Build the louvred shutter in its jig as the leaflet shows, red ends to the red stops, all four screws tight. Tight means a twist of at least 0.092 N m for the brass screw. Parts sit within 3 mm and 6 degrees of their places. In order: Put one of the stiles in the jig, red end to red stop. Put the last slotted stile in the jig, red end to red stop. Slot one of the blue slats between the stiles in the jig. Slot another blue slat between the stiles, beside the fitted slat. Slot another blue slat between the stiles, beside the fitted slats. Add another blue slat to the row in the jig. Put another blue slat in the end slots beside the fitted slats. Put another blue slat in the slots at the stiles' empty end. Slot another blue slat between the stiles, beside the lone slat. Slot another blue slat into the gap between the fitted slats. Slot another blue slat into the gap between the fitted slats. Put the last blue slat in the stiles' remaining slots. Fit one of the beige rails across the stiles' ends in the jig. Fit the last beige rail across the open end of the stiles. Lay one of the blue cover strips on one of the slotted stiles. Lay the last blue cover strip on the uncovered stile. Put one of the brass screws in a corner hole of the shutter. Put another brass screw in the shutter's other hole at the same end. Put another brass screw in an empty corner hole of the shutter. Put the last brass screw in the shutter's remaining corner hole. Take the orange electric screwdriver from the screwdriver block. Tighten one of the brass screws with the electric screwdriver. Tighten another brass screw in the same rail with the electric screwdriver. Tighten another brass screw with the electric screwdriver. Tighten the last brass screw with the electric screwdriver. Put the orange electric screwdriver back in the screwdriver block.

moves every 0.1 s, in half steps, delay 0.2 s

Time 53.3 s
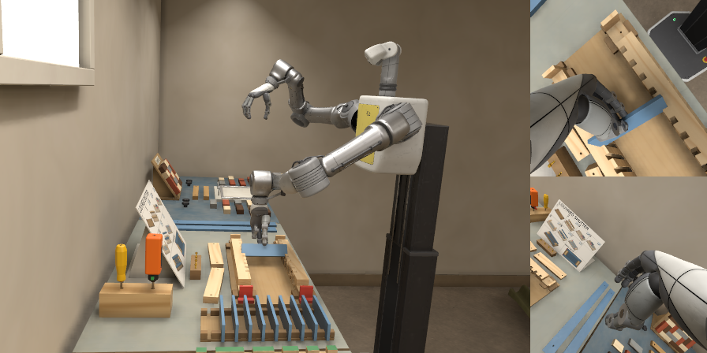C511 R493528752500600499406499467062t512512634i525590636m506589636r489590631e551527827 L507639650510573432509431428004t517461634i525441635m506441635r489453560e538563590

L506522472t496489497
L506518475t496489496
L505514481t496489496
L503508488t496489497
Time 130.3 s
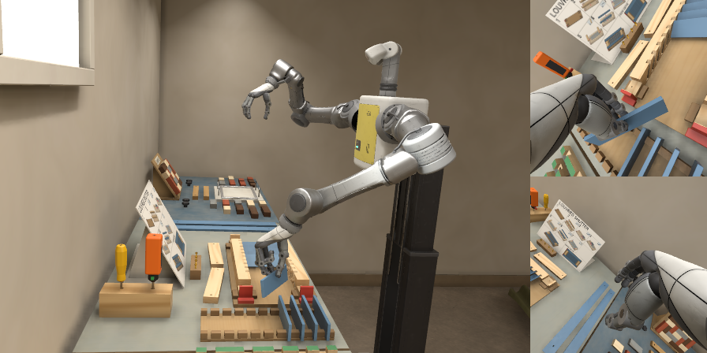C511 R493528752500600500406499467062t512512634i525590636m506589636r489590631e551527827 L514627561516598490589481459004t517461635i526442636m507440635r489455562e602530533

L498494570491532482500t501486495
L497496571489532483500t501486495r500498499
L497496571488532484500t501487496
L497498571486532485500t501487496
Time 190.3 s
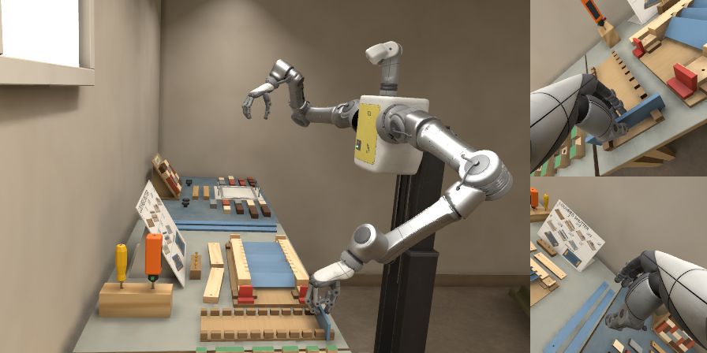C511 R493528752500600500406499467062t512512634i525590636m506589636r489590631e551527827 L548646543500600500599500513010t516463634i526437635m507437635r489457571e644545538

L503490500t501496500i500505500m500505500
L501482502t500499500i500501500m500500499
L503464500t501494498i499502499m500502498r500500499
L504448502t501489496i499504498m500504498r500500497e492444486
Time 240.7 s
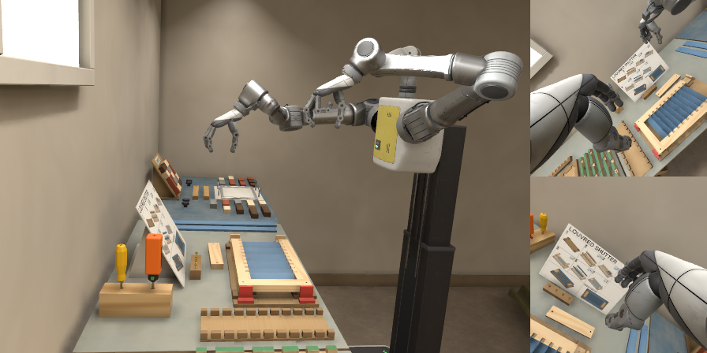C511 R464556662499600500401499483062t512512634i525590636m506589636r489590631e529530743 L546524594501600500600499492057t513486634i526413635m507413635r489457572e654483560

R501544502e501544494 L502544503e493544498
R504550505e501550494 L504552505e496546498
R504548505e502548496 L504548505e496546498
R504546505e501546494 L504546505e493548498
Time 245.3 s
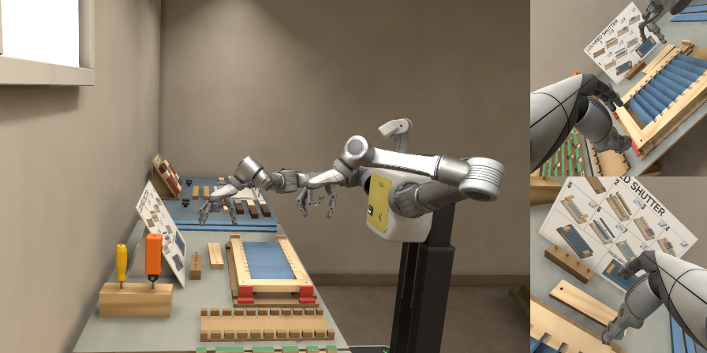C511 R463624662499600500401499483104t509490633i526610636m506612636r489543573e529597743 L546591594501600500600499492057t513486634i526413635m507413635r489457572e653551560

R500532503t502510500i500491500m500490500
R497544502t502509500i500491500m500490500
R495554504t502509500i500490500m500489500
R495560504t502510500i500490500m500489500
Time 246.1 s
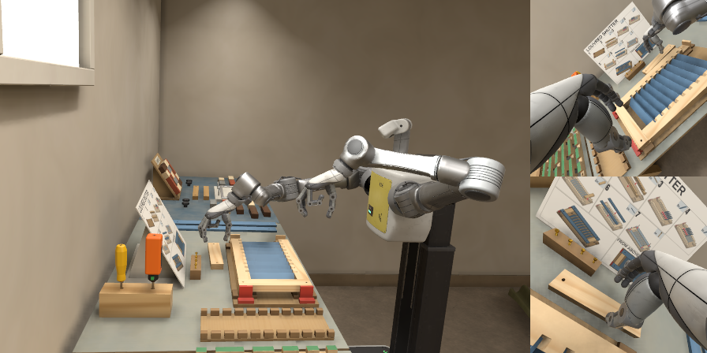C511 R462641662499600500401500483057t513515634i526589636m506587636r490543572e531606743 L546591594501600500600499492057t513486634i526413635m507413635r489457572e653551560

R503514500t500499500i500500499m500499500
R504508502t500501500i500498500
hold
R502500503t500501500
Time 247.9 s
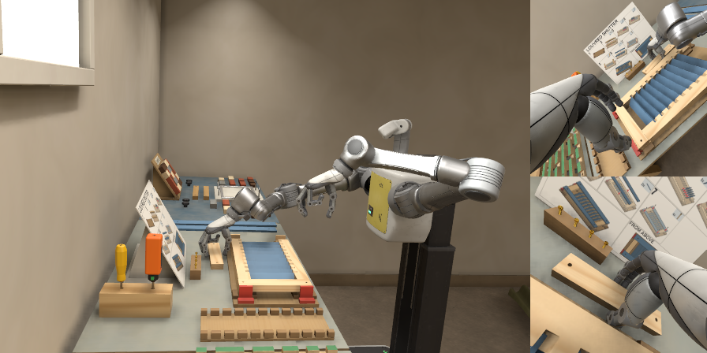C511 R462654661500600500401500484053t513517634i525585636m506586636r490543572e532614743 L546591594501600500600499492057t513486634i526413635m507413635r489457572e653552560

hold
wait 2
R501496502t500501500i500498500m500498500
R503494500t501505500i500495500m500494500
Ri500495500
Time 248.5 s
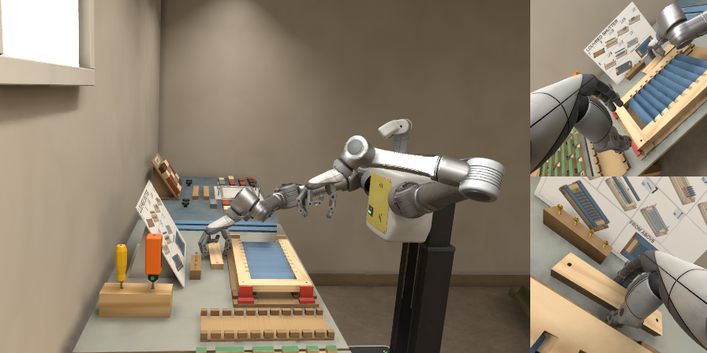C511 R462654661500600500401500484053t513517634i525585636m506586636r490543572e532614743 L546591594501600500600499492057t513486634i526413635m507413635r489457572e653552560

Rt501504500i500494500m500494500
Rt501504500i500494500m500494499
Rt500502500i500498500m500498499
R502492503t501511498i500496499m500496498r500501498
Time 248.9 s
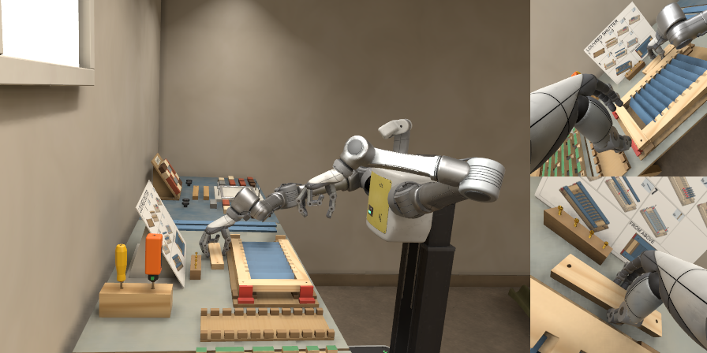C511 R462654661500600500401500484042t514520634i526578636m506579636r490543572e532614743 L546591594501600500600499492057t513486634i526413635m507413635r489457572e653552560

R501484504t502519496i499493498m500493497r500500497
R502470506500498500500t502521495i499491497m500491497r500500497
R504456505500494500500t502521495i499489497m500489497r500500497
R504444505500486500500t501520496i499489498r500500497
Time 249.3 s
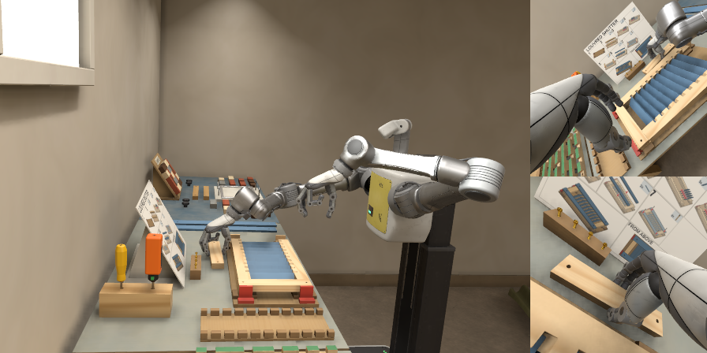C511 R462652662500600500401500484040t514522634i526578635m507579635r490543569e532613744 L546592594501600500600499492057t513486634i526413635m507413635r489457572e653552560

R502438506500480500500t501520495r500500497
R502438509498472501500t501520495r500500497
R503442510500466500500t501520495r500501497e490466526
R509446515500462500500t502521495r500501497e490468536
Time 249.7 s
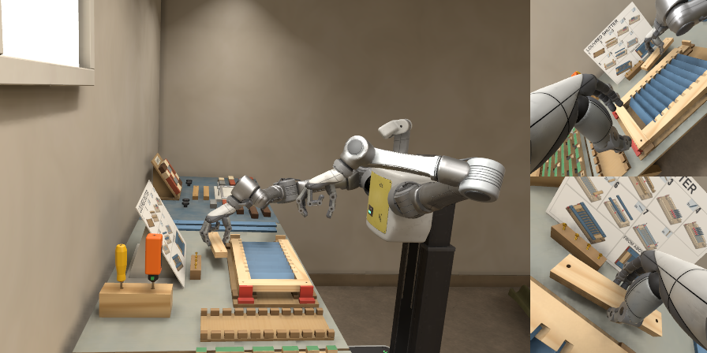C511 R462640662500600500404500470040t514522634i526578635m507578635r490544565e530607747 L546591594501600500600499492057t513486634i526413635m507413635r489457572e653552560

R518454517500462500500t502521495e491474537
R529468521499462498500t502521496r499501498
R536474523499462498500t502521496
R542482525499462498500t502521495r500501499
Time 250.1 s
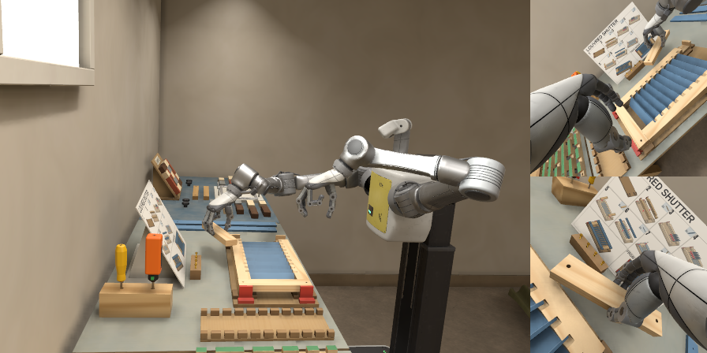C511 R465631665499600500416499446040t514522634i526578635m507578635r489545562e528602756 L546592594501600500600499492057t513486634i526413635m507413635r489457572e654551560

R548486526499460498500t502521495r500501499
R554488527499460498500t502521495
R552488528500460497500t502521495
R550490529500460497500t502521495
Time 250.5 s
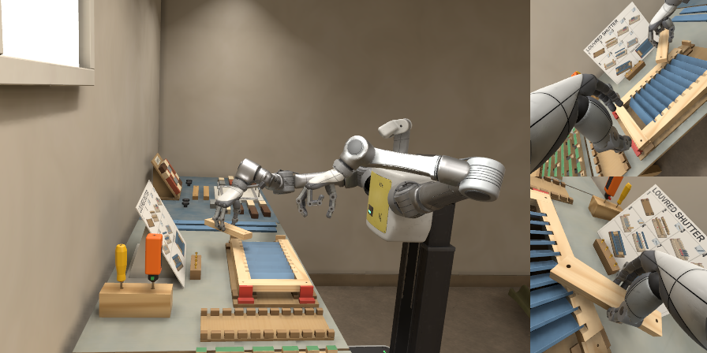C511 R474628670499600499434499425040t514522634i526578635m507578635r489546560e528603766 L546591594501600500600499492057t513486634i526413635m507413635r489457572e654551560

R549492528500460497500t502521495
R549496528499462498500t502521495
R549498531499462498500t502521495
R547500535502460499500t502521495
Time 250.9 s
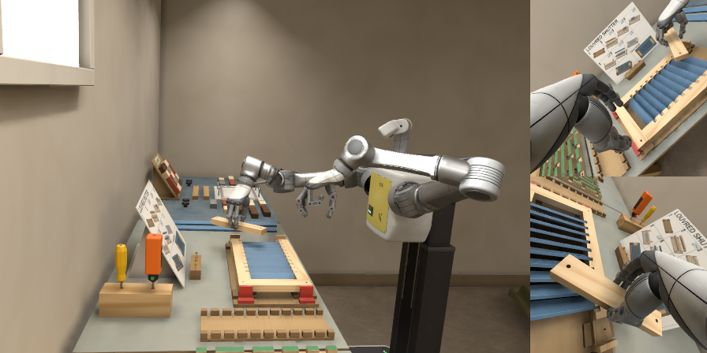C511 R483627674500600500454499411040t514522634i526578635m507578635r489546560e528604773 L546591594501600500600499492057t513486634i526413635m507413635r489457572e654551560

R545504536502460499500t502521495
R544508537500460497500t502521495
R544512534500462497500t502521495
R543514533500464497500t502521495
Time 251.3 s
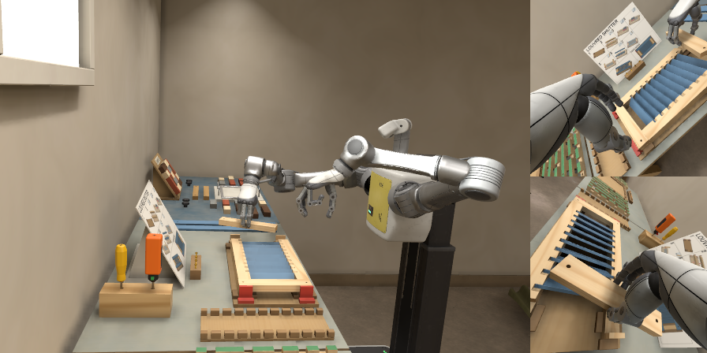C511 R493628682499600500483499401040t514522634i526578635m507578635r489546560e530605783 L546591594501600500600499492057t513486634i526413635m507413635r489457572e654551560

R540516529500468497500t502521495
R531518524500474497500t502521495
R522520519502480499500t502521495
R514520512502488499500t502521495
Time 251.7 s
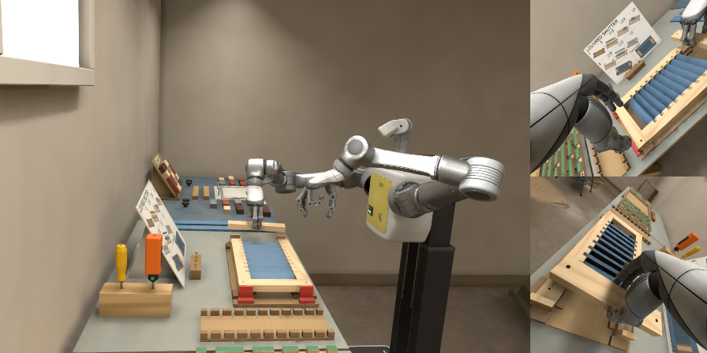C511 R501631687500600499506499400040t514522634i526578635m507578635r489546560e532608788 L546591594501600500600499492057t513486634i526413635m507413635r489457572e654551560

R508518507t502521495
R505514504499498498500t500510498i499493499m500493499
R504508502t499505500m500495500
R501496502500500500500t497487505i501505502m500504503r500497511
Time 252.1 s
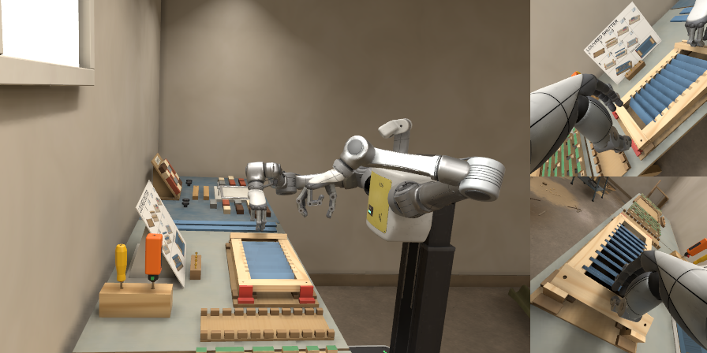C511 R502635688500600500512500401008t518543630i524567633m507567632r489546560e533610789 L546591594501600500600499492057t513486634i526413635m507413635r489457572e654551560

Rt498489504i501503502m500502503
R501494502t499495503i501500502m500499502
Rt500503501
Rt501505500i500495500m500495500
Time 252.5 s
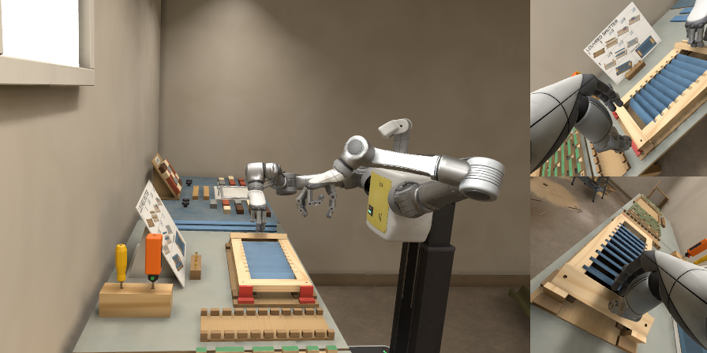C511 R502635688500600500512500401018t516534634i525569635m507568635r489543570e532610788 L546591594501600500600499492057t513486634i526413635m507413635r489457572e654551560

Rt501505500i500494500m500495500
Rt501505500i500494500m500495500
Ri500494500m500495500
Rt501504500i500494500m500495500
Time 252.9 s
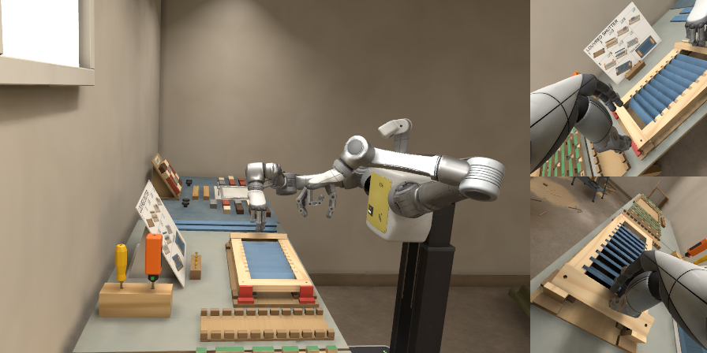C511 R502635688500600500512500401006t517539634i525562636m507561635r489543571e532610788 L546591594501600500600499492057t513486634i526413635m507413635r489457572e654551560

R502498503498500501500t499496500i500504500m500504500
R501498504494500499500t499492500i500510500m500509500
R500500507486500498500t498489500i500515501m500512500
R500504513478500497500t498489500i500511500m500511500
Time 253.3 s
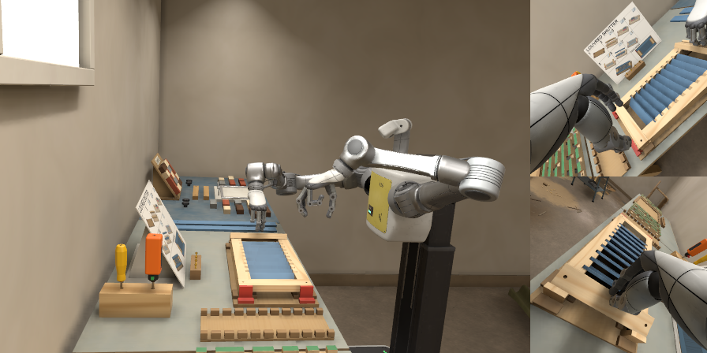C511 R502635688500600498512498401008t517538634i525562636m507562635r489543571e533610789 L546592594501600500600499492057t513486634i526413635m507413635r489457572e654551560

R501506517470500498500t498489500i500510499m500511500
R499506518466500496500t498489500i500509499m500511500
R499508516466500496500t498489500i500510500m500511500
R499508516466500496500t498489500i500510500m500511500
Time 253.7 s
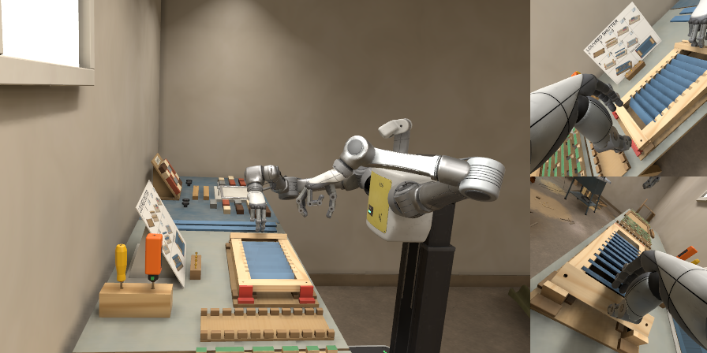C511 R502636690502598480512480403037t514524634i526577635m507577635r489543571e537618796 L546591594501600500600500492057t513486634i526413635m507413635r489457572e654551560

R501508514464500495500i500508500m500508500
R501508514464500495500
R501510514466500496500
R502510509475500497500
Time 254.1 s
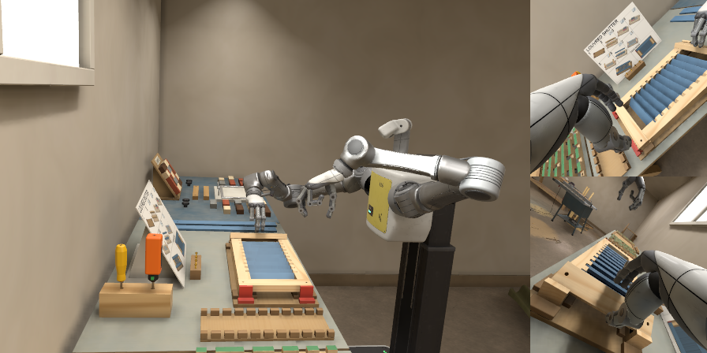C511 R502637692505591459511459409057t513514634i526587636m507588635r489543571e543627800 L546591594501600500600500492057t513486634i526413635m507413635r489457572e654551560

R503514500483500498500
R502516493490500497500
R503518488
R505518486
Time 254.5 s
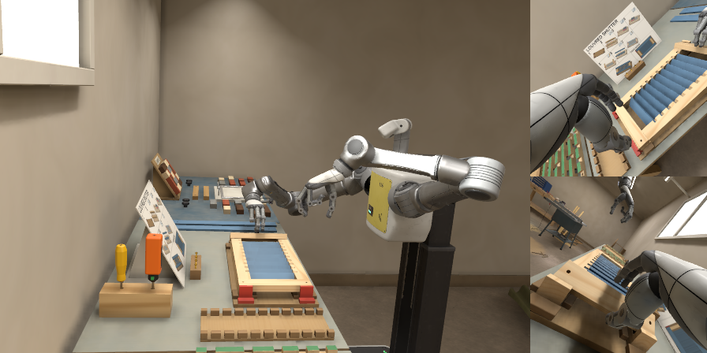C511 R502640692507583445510444418059t512514634i526588636m507589635r489543571e549637802 L546591594501600500600499492057t513486634i526413635m507413635r489457572e654551560

R504516489
R504510495
R502506499
hold
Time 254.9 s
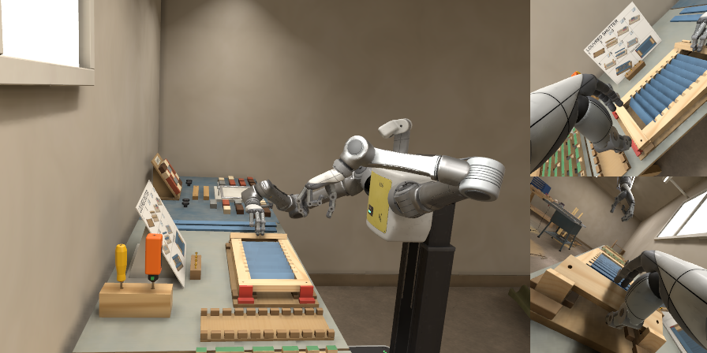C511 R502643689507583444509444418059t512514634i526588636m507589635r489543571e550639800 L546592594501600500600499492057t513486634i526413635m507413635r489457572e653551560

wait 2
Rt501505500i500497500m500497500
R503496500t501507500i500495500m500495500
Ri500495500m500495500
Rt501505500i500495500m500495500
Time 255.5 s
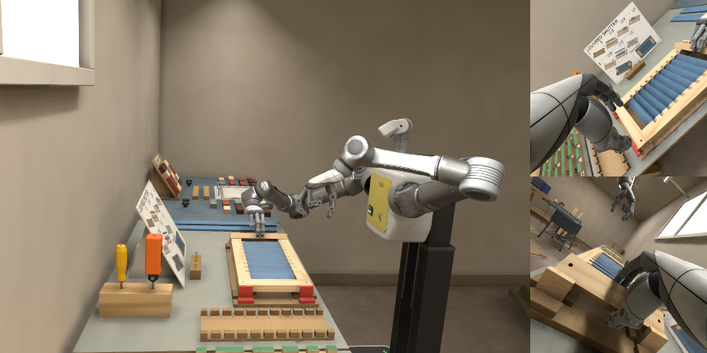C511 R502644689507583444509444418054t513516634i526587636m507587635r489543571e550639799 L546591594501600500600499492057t513486634i526413635m507413635r489457572e654551560

Rt500499500i500495500m500495500
Ri500494500m500495500
Ri500494500m500495500
Ri500497500m500495500
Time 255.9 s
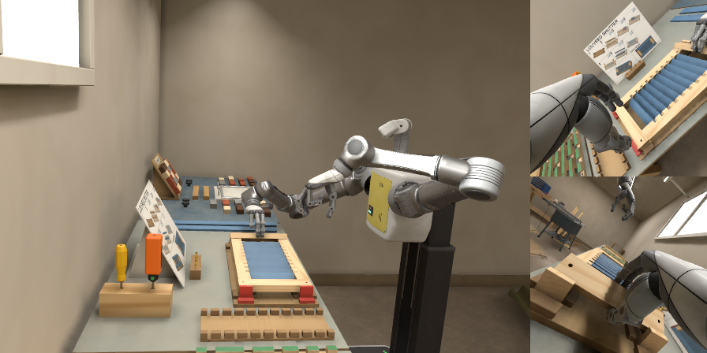C511 R502644689507583444509444418045t513519635i526580636m507580635r489543571e549639799 L546591594501600500600499492057t513486634i526413635m507413635r489457572e654551560

Ri500500499m500495500
Rt501508499i500496499m500497499
Rt501516497i499492498m500495497r500501497
Rt502523495i499489498m500491496r500500497
R502496503501500502500t501521496i499489498r500500497
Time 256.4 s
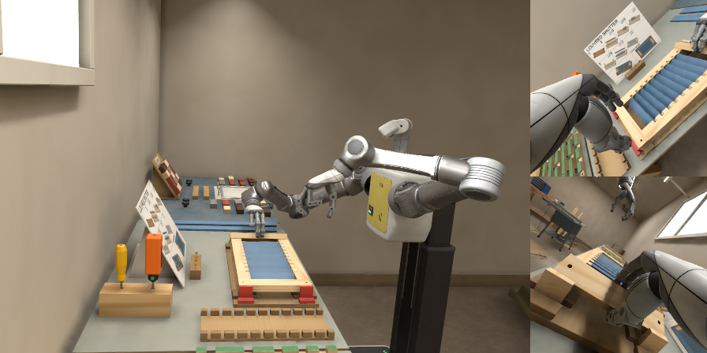C511 R502643689507583444509444418042t513518634i526577635m507577636r489543571e549639799 L546591594501600500600499492057t513486634i526413635m507413635r489457572e653551560

R503494500510500503500t501520496i499488498m500490497r500500497
R504490499518500504500t501520496r500500497
R505484496526500505500t501521496m499490497r500501497
R505482496532500506500t501521495r500501497
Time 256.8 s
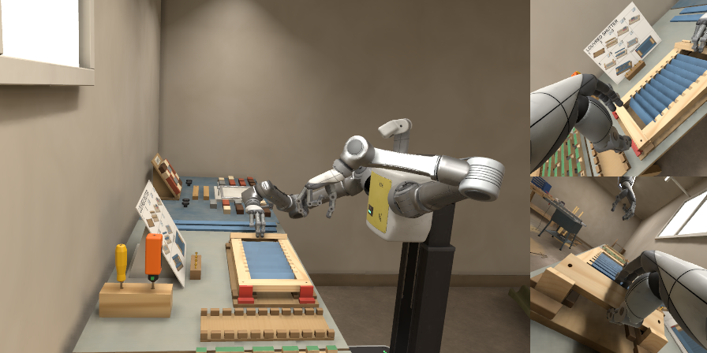C511 R502644689507584446510446416040t514520634i526576635m507577635r489544567e549638799 L546592594501600500600499492057t513486634i526413635m507413635r489457572e653551560

R505484496536500505500t501521495r500501497
R503488498534500504500t501521495r500501497
R502490499526500505500t501521495
R503494500518500504500t501521496r500501498
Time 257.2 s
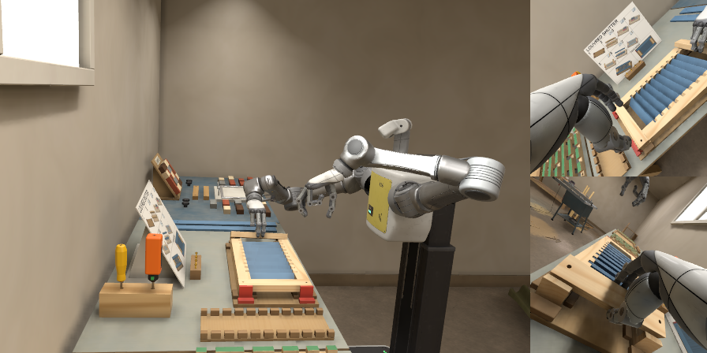C511 R503642688504594466511465407040t514520634i526576636m507576635r489545563e542628798 L546591594501600500600499492057t513486634i526413635m507413635r489457572e654551560

R504496502t501521496r500501499
Rt501521496
Rt501521496
Rt501521495
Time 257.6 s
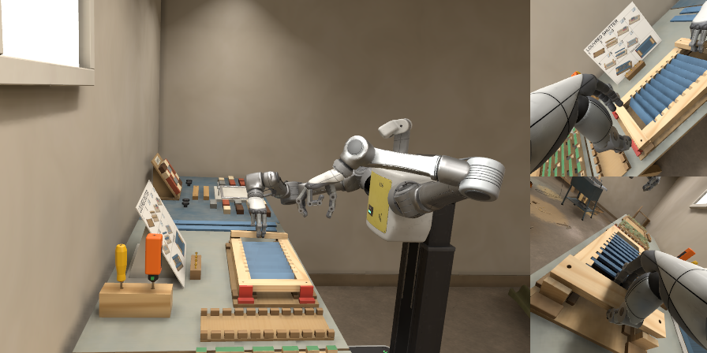C511 R503641688502598479512479403040t514520634i526576636m507576635r489546560e538622795 L546592594501600500600499492057t513486634i526413635m507413635r489457572e653551560

R502498503502500499500t501521495
R501498504503500498500t501521495
R501500504508500497500t501521496
R501502502515502496500t501521496
R502504499520502500500t501521496
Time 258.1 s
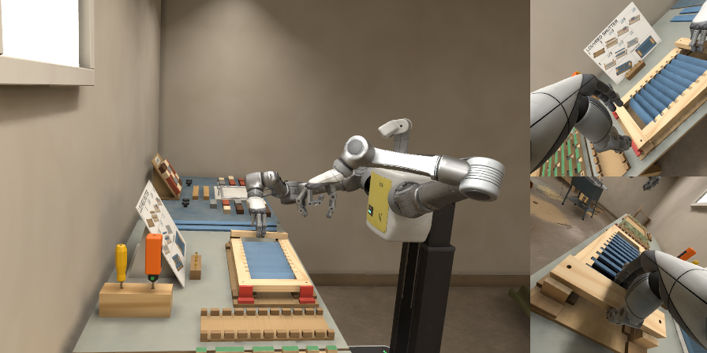C511 R503641689503598481511480403040t514520634i526576636m507576635r489546560e538621794 L546591594501600500600499492057t513486634i526413635m507413635r489457572e654551560

R502506499521500501500t501521496
R502510499517500502500t501520496
R502510499511500501500t501520496i498488497
R503510500507500502500t501520496
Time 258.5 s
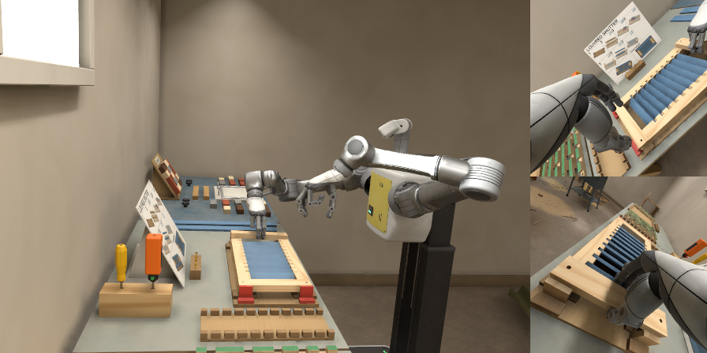C511 R503642688504600494511493401040t514521634i526576636m507577635r489546560e535616790 L546592594501600500600499492057t513486634i526413635m507413635r489457572e653551560

R503508500t501520496
R501508502t501520496m500490497
R501508502t501521496
R501508502t501521496
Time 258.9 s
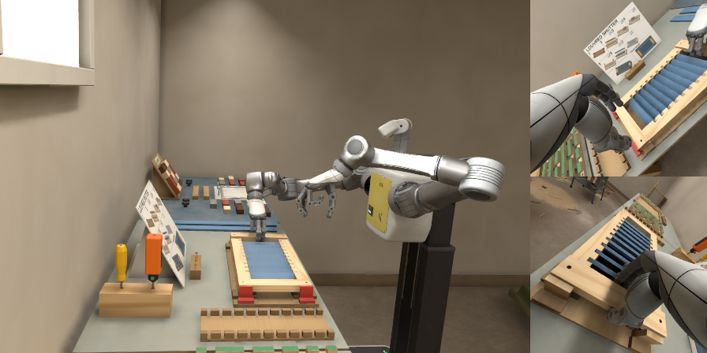C511 R503645688503600498511498401040t514520634i526576636m507576635r489546560e535617789 L546591594501600500600499492057t513486634i526413635m507413635r489457572e653551560

Rt501521496
Rt501521496
R501502502t501521496
Rt501521496
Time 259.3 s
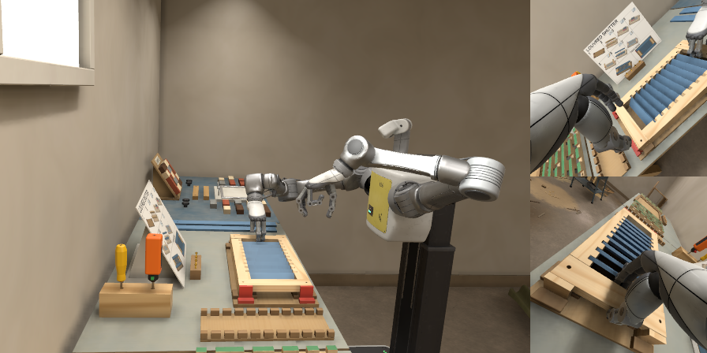C511 R503646688503600498511497401040t514520634i526576636m507576635r489546560e535617789 L546591594501600500600500492057t513486634i526413635m507413635r489457572e653551560

R501498502500500500500t501521496
Rt501521496
Rt501521496
Rt501521495
Rt501521495
Rt500512499i499494499m500495499 L499498506500502500500
R503502500t500501500i500499500m500499500 L497500512500504500500
Rt500499500i500501500m500501500 L490504526500508500500
L480510543500516500500
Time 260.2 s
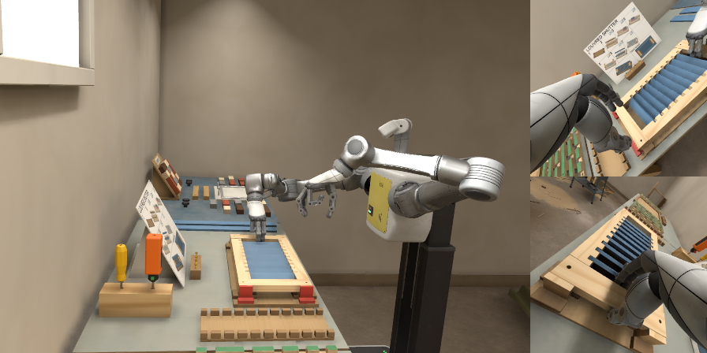C511 R503646688503600498511497401041t513519634i526576636m507576635r489546560e535617789 L546592595501600500600499491057t513486634i526413635m507413635r489457572e652552559

R502500503t500500499i500501500m500502500 L469516562500522500500
R502492503i500501500m500502500 L461522578500530500500
R499480508t499496500i500504500m500506500 L459524587500534500500
R494468515t499494501i500510500m500511500r500498505 L458524593500536503500
